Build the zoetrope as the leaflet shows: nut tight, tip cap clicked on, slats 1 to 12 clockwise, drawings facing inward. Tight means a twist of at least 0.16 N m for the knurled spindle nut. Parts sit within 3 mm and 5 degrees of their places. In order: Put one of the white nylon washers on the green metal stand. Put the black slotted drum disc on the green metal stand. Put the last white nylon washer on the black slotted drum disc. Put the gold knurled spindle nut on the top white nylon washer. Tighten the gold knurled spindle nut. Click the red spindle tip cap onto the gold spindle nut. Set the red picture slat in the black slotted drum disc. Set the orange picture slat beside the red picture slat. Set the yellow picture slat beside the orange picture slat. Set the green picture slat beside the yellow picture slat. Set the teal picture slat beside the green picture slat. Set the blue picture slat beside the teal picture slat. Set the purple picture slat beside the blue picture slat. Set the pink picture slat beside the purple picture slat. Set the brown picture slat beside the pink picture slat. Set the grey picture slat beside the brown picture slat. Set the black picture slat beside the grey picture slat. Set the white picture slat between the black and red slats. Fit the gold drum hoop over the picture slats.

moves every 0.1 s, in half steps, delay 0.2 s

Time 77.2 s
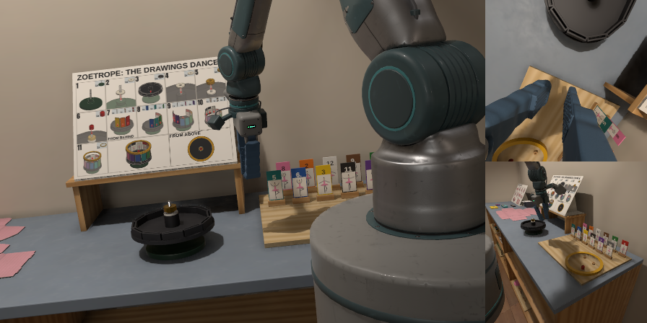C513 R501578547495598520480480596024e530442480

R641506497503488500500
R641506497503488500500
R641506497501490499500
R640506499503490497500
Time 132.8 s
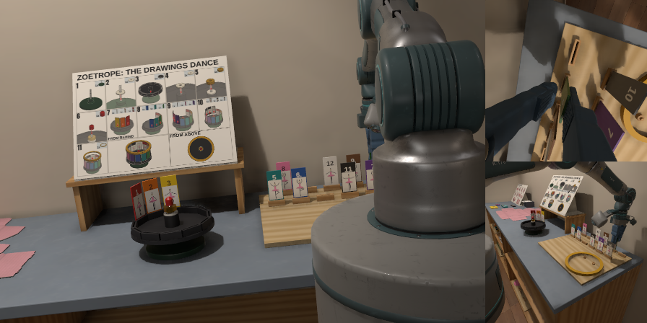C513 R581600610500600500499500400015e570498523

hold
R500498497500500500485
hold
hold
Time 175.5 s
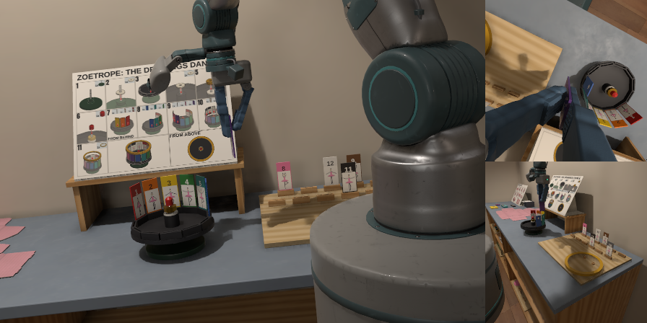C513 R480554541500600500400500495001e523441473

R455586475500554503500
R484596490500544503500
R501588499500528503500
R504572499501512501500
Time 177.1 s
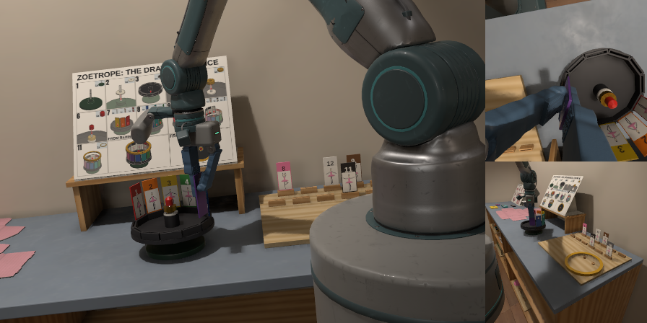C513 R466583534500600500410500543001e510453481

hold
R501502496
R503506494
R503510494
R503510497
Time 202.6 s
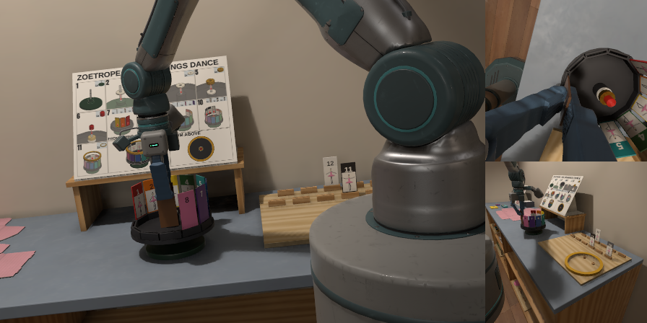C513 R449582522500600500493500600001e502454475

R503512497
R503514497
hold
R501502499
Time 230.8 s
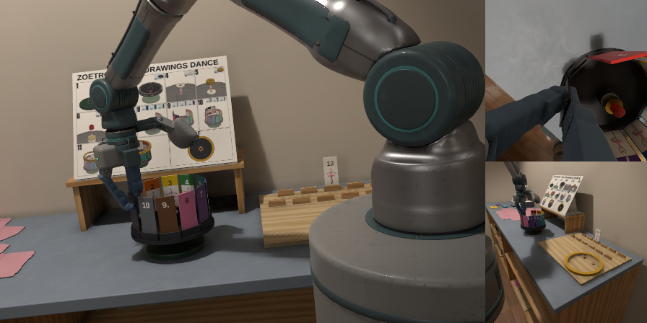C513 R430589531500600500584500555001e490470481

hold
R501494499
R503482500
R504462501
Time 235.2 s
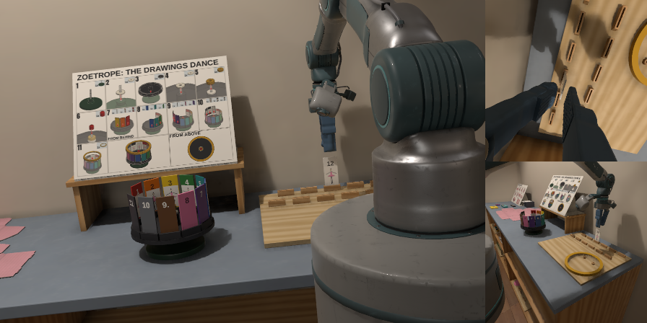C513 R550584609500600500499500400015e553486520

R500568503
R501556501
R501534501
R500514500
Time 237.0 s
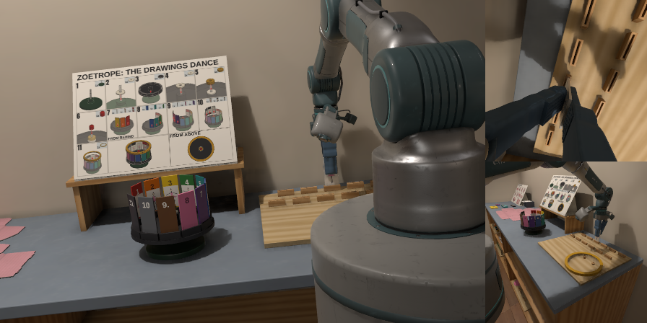C513 R549600610500600500499500400001e553495523

R500478497
R500474497
R501460499
R501444499
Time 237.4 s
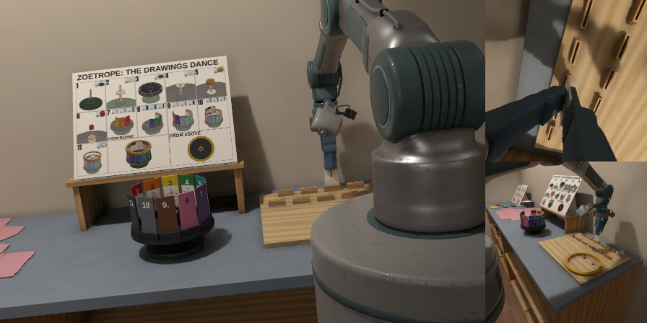C513 R549596610500600500499500400001e553493523

R500424497
R500412497
R500418497
R500438497
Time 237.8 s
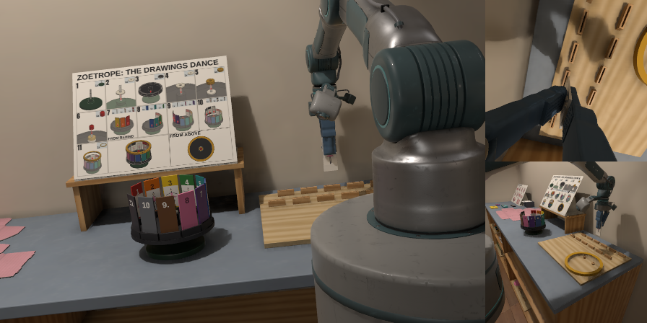C513 R549582610500600500499500400001e553486520

R499466499
R500486497
hold
hold
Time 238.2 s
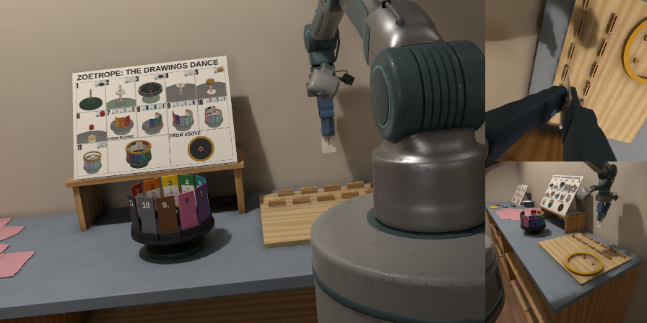C513 R549574610500600500499500400001e553483519

R500498497
R499498496
R487494490500496500500
R469488480501490501500
R438478463501480501500
R412472449500470500500
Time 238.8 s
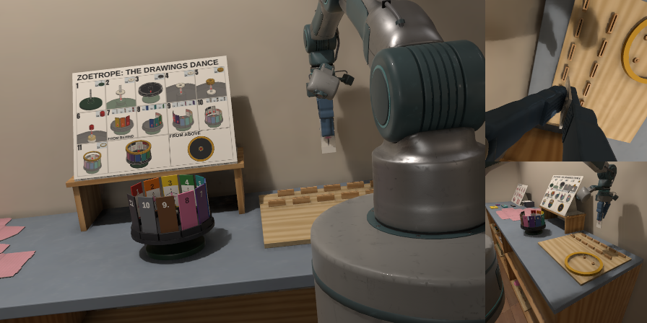C513 R548574609500600500501500400001e551480517

R391466439499464499500
R384464435499460499500
R381462432500460500500
R383462431499460501500
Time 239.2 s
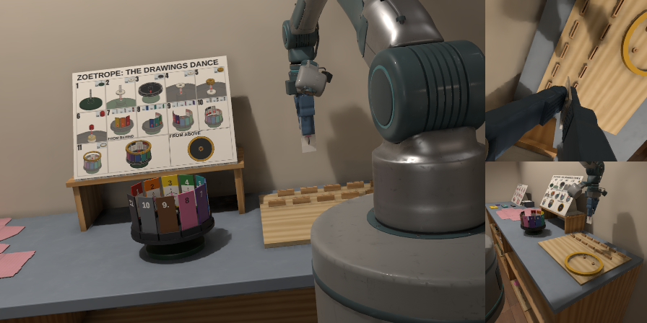C513 R529568599500600500522500402001e541468509

R383464431499460501500
R381466432499460501500
R381468432499460501500
R381472432499458501500
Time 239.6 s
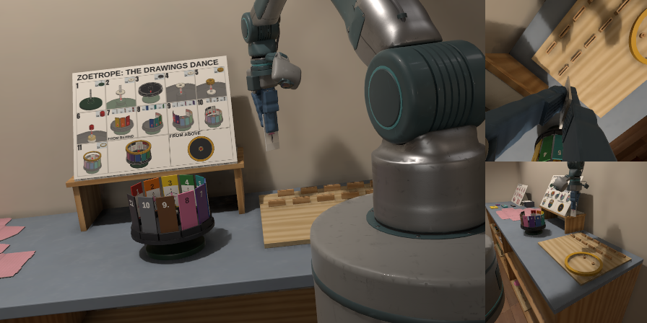C513 R504561585501600501549500413001e530460499

R381476432499458501500
R380480431499460501500
R380484431499460501500
R380490431500460500500
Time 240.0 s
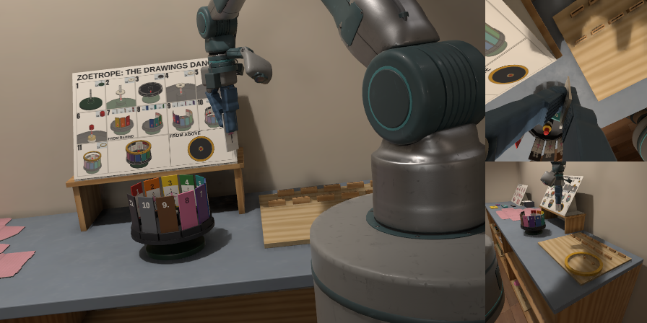C513 R479556571500600501573500431001e519456492

R378492429500460500500
R378496429499460501500
R380498431499458501500
R383502433500458503500
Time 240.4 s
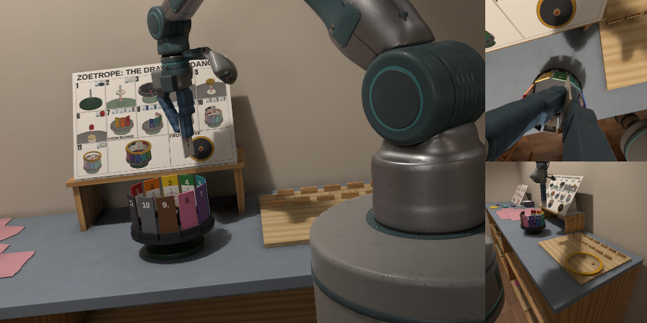C513 R454555557501600501589499455001e507458485

R394524439500458503500
R415550449500456503500
R451582470499460501500
R482596487500466503500
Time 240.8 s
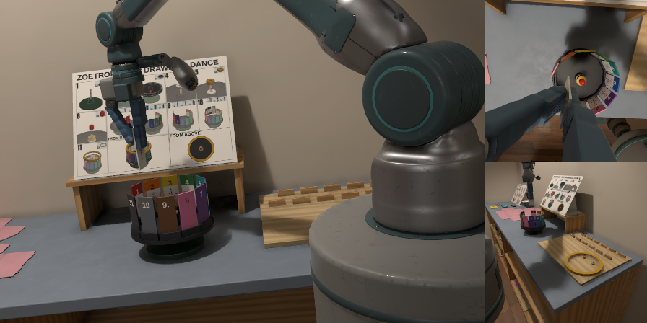C513 R431558543501600500599499484001e495465482

R501594499500478503500
R504576499501490501500
R504550499
R503530497
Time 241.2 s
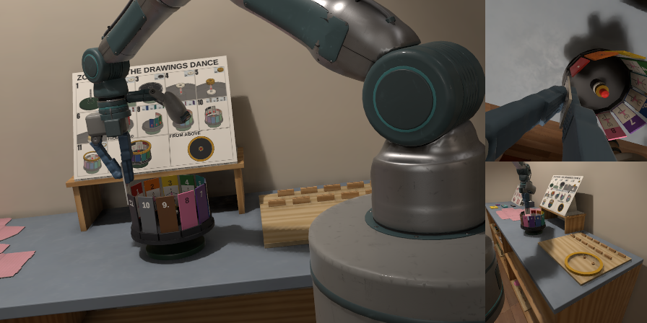C513 R426577541500600500600500506001e490473484

R503510497
R503502497
hold
hold
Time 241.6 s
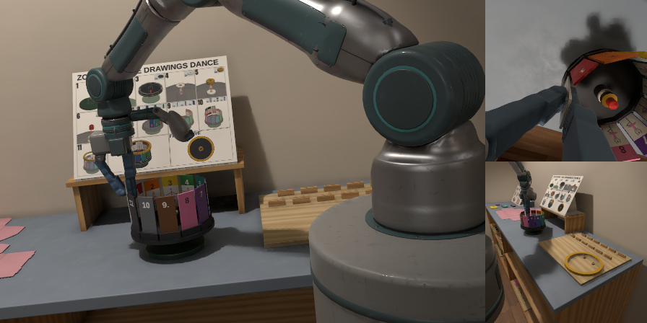C513 R426583541500600500600500506001e490475485

hold
hold
R504496499
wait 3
R501502499
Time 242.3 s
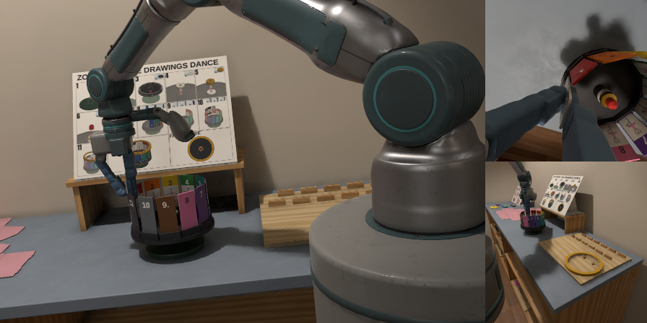C513 R427583541500600500600500506001e490475485

R503508497
R503512497
R503510497
R501510499
R501512499
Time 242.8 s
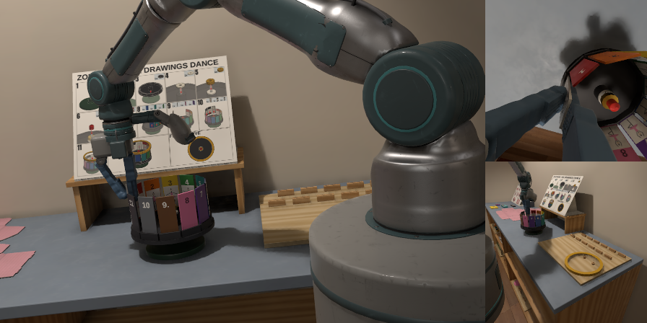C513 R427585541500600500600500506001e489476485

R503508497
R503502497
hold
hold
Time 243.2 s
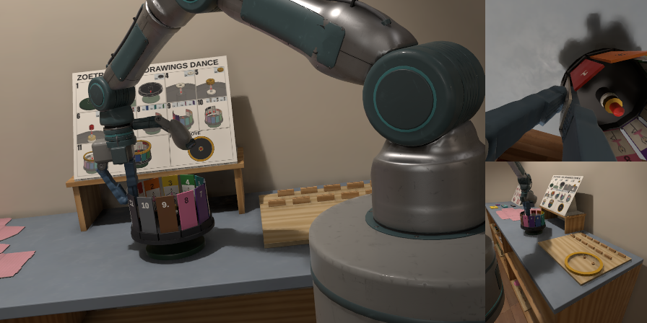C513 R427588541500600500600500506001e489477486

R501502499
R501508499
R501510499
R501506499500500500514
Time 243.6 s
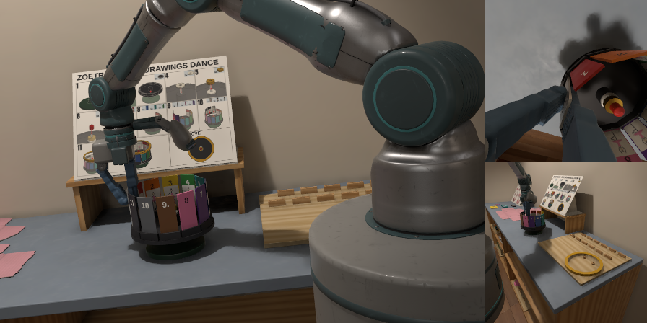C513 R427589541500600500600500506001e489478486

R503502497500500500509
R503500497
hold
R501494499
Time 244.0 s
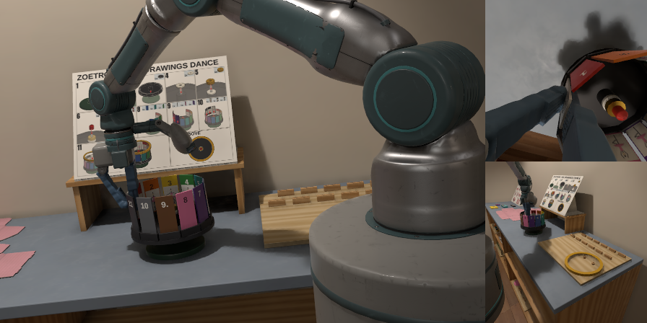C513 R427590541500600500600500506012e488478486

R504478499
R507458499
R507426499
R510402499500500500509
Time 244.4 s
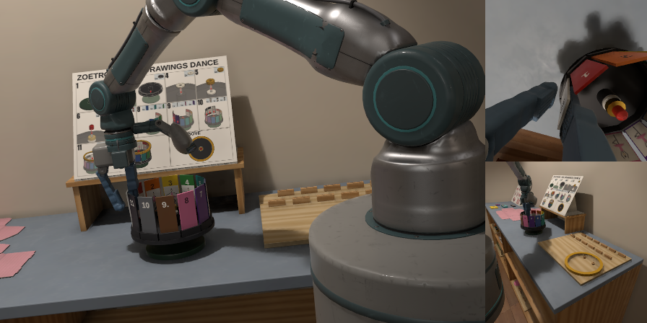C513 R427588541500600500600500506015e489476485

R541400501500500497500
R583420504500500492500
R623454507500500492500
R640482507500500492500
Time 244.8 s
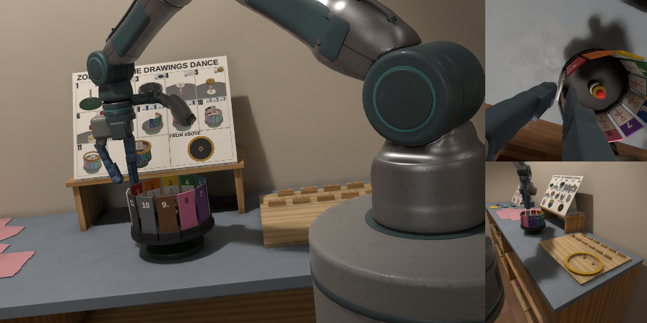C513 R432571542501600501600499506024e497464482

R650500509500500492500
R650502509500500492500
R648502507500500492500
R648504507500500492500
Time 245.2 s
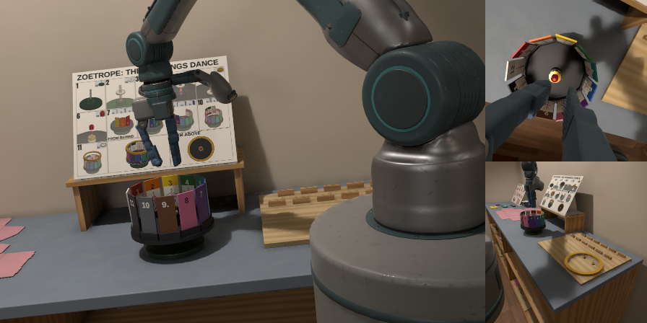C513 R461567544507600501600493506024e511452481

R650510509500500489500
R650518509500500489500
R647526509501500490500
R644532509500500492500
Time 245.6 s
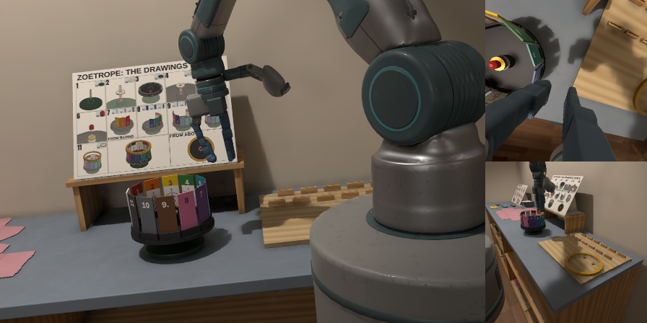C513 R491569546512599501599488506024e524446482

R644538509500500492500
R641546509501500490500
R640552507501500490500
R637556507501500490500
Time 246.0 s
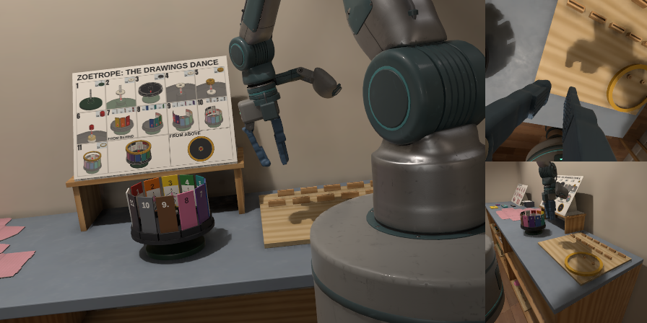C513 R520577549517599501598483506024e535446486

R633556509503500492500
R623552507503500492500
R603544504501500493500
R582534506500500494500
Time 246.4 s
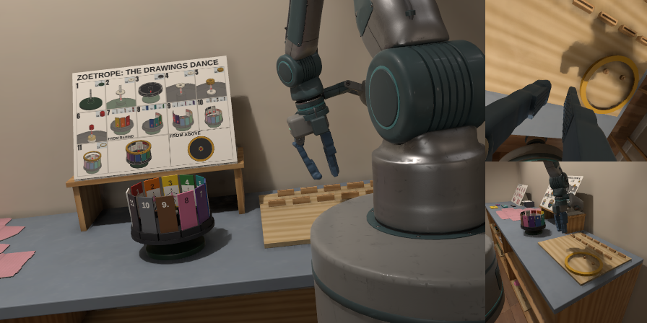C513 R548588551522598501597478506024e545450494

R555524504501500496500
R534514503501500496500
R516504501
hold
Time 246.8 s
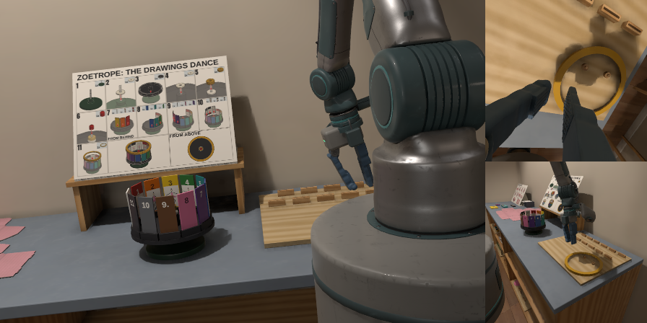C513 R563595552525597501597475506024e551454498

hold
hold
hold
hold
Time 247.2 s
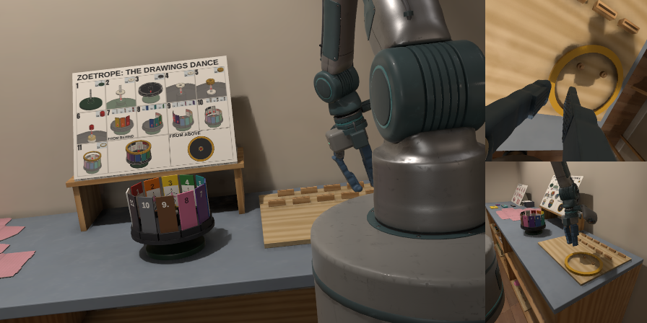C513 R564595552526597501596474506024e551454498

R499500499
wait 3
R500508497
R501522496
R503544497
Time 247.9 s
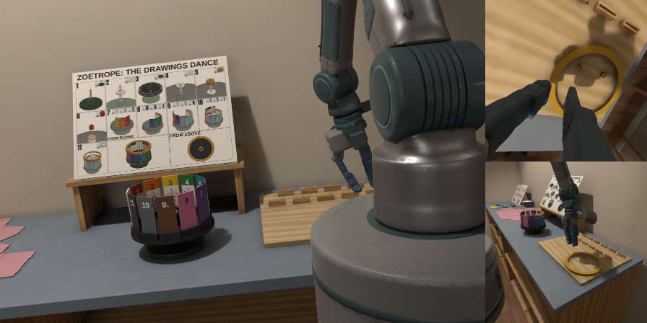C513 R564596552526597502596474506024e551454499

R503558497
R500560497
R497550497
R497534497
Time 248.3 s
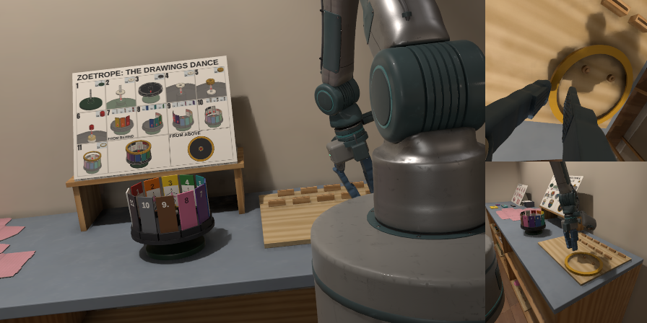C513 R564606552526597501596474506024e551462505

R497520497
R499508499
hold
R501502499
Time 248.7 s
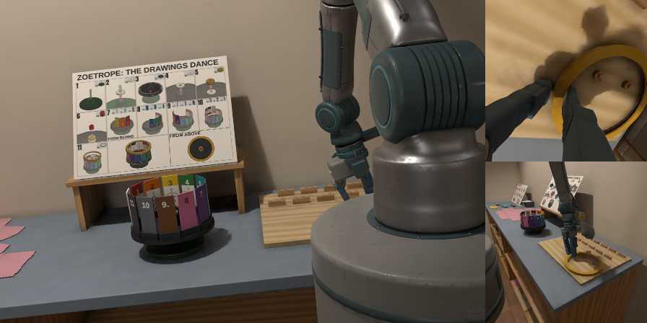C513 R564612552526597501596474506023e550465508

hold
hold
R501502499500500500488
hold
hold
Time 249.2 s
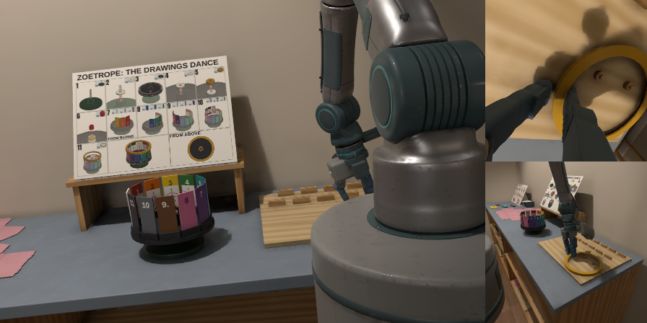C513 R564612552525597502597475506022e550465508

hold
hold
R501498499
R501498499501500499495
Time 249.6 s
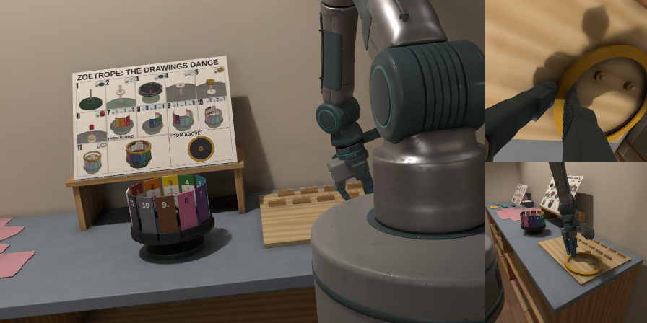C513 R564613552525597502597475506015e550465508

hold
hold
hold
R500494497
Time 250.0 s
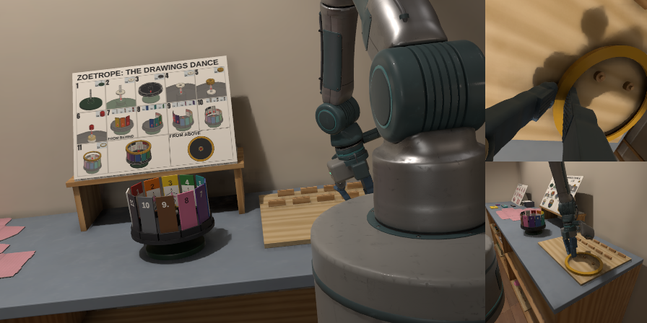C513 R564613552526597502596474506014e550465508

R500488497
R501482499500500500500
R501476499
R501462499
R499442499
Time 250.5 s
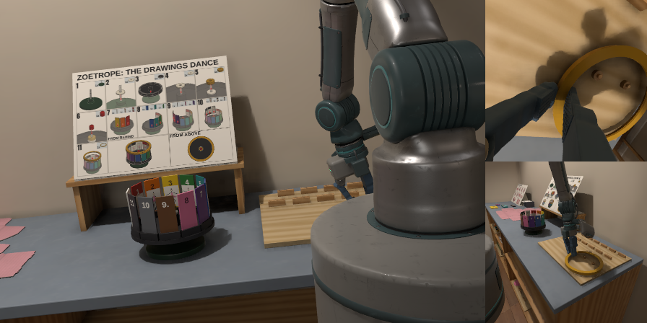C513 R564610552526597502596474505014e550463507

R499416499
R500396500
R501390499
R501394499
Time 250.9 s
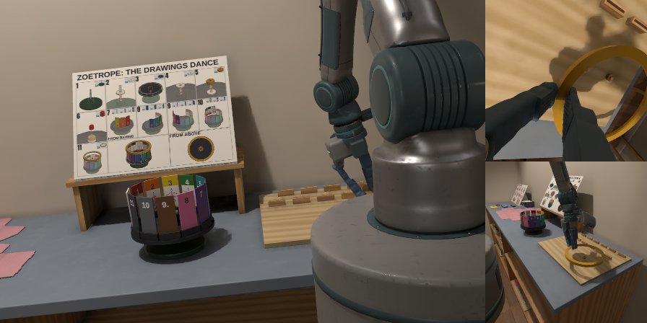C513 R564594552526597502596474506014e551453498

R501410499
R500428500
R501452499
R500470500
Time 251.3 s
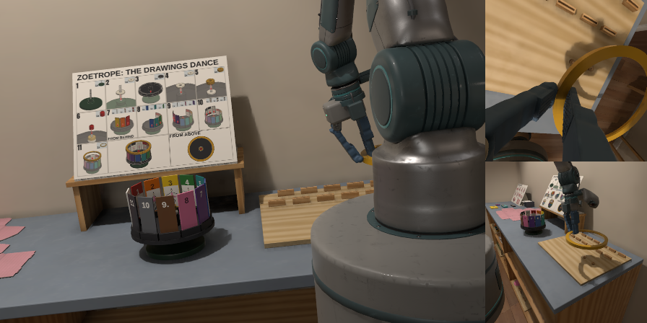C513 R564576552526597502597474505014e552443487

R500484497
hold
R500498497
hold
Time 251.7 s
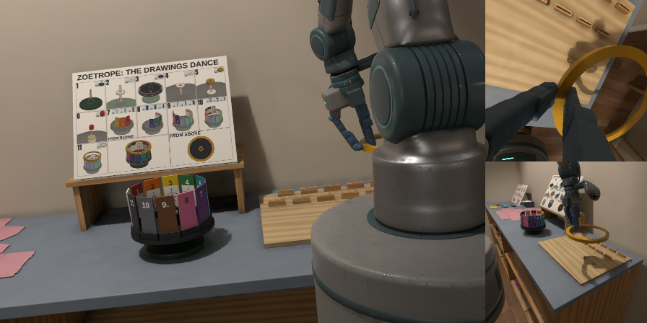C513 R564572552526597502596474506014e552442484

R499498499
R486498497
R466498497
R432498494
R402498493
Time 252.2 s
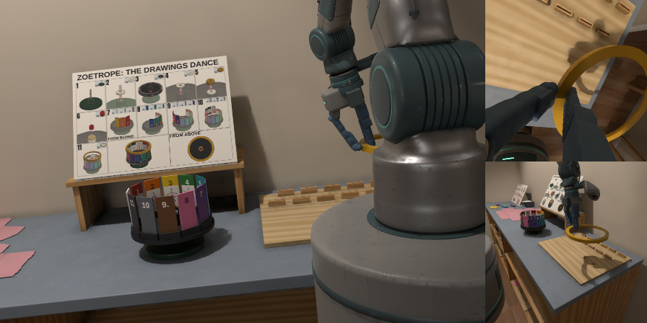C513 R562572552526597502596474505014e550442484

R380496490
R368496490
R364496489
R364498489
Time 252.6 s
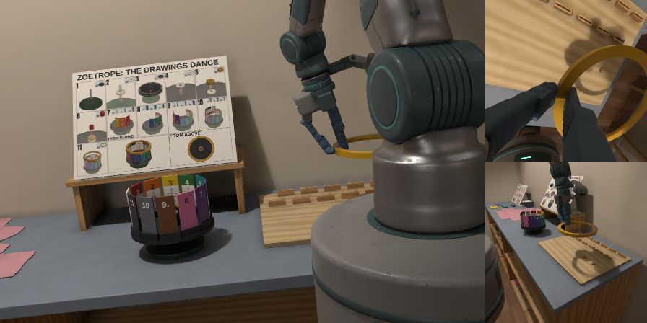C513 R541572550527596502596473505014e539443484

R364498489
R364498489
R364496491
R364496491
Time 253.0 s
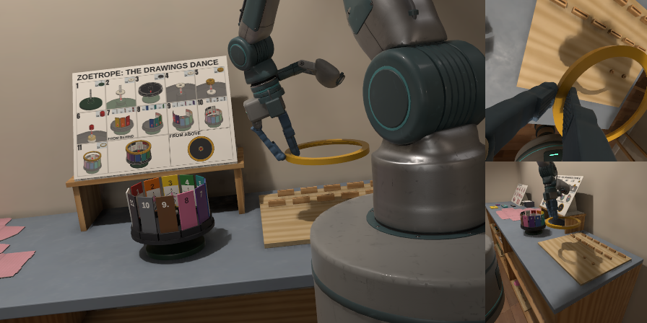C513 R513572548527596502596473505014e525447484

R366498490
R366498490
R366498490
R366496490
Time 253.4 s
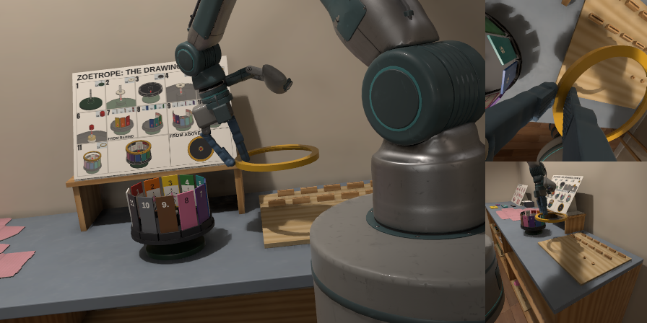C513 R485572546527596502596473505014e511454484

R366498490
R367498491
R373502491
R384504491
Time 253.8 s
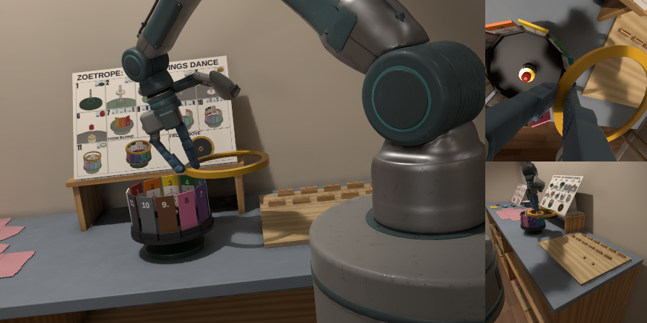C513 R457572544526596501596474506014e497466484

R405506493
R428508496
R453508496
R473506496
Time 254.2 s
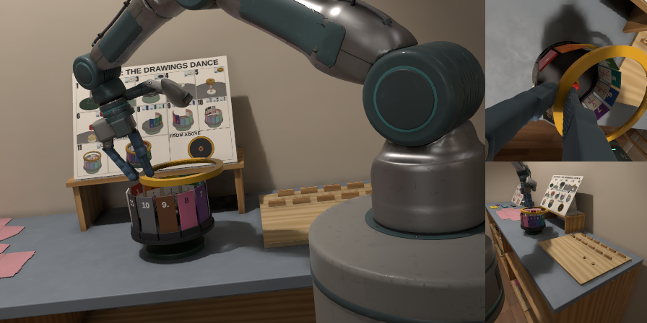C513 R434573542526596501596474506014e485480484

R489502497
hold
hold
hold
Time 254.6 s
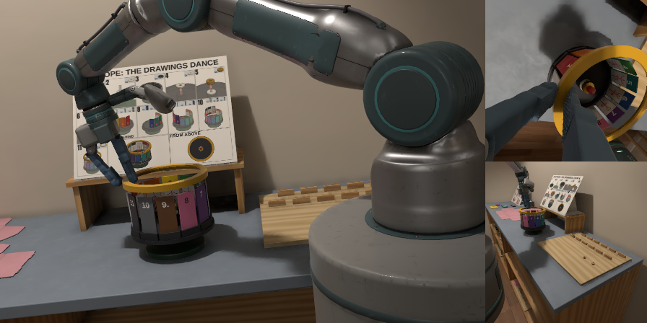C513 R428575542526597501597474506014e483484484

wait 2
R504496499
hold
R504494499
hold
R503496497
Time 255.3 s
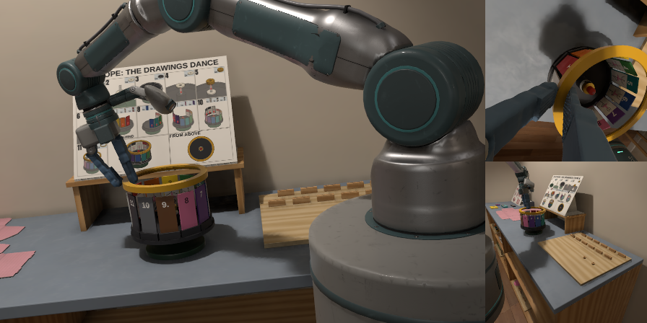C513 R429575542525597501597475506014e483484484

hold
R501502496500500497500
R503510494
R504518493501500496500
R503518494500500497500
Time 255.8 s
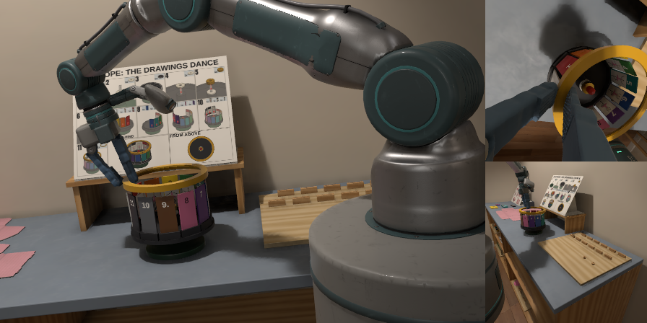C513 R429575542526596501596474506014e483485484

R501516496
R503514497
R503506497
R503500497
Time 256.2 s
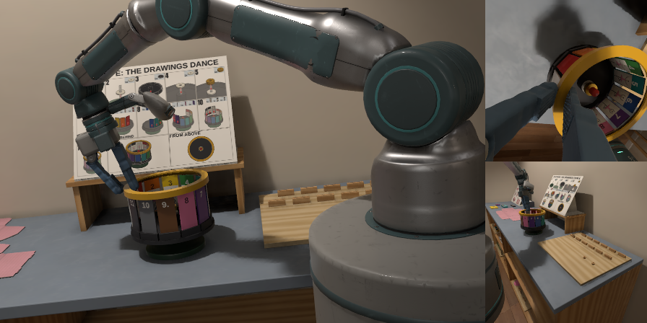C513 R429580541528596501596472506014e482488485

hold
hold
R503498497500500500514
R503498497500500500511
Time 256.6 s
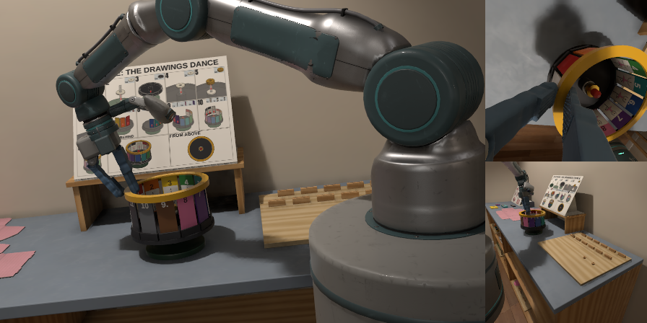C513 R429580541528596501596472506014e482488485

hold
hold
hold
R504486499
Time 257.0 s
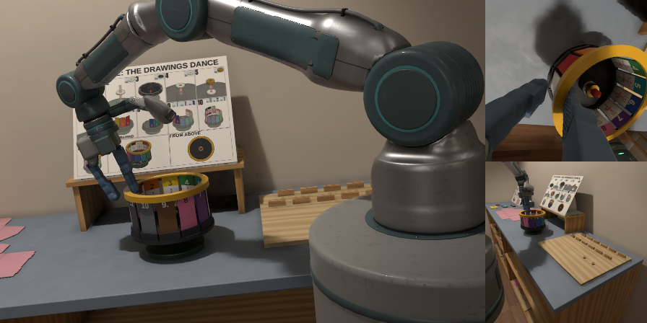C513 R429580541528596501596472506025e482488485

R510474499500500500540
R511448497500502500540
R508426494500502500540
R511410489500500500528
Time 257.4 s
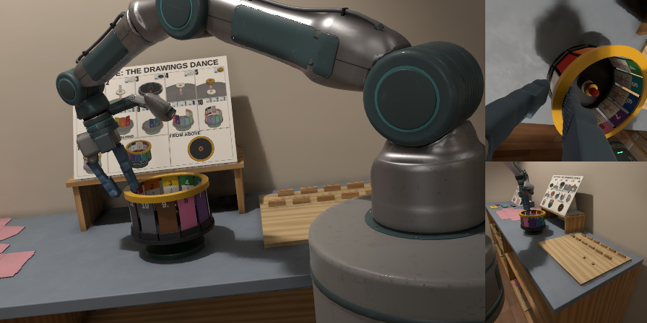C513 R430577541528596501596472506031e483485484

R518412482
R521424482
R517438483
R513458487
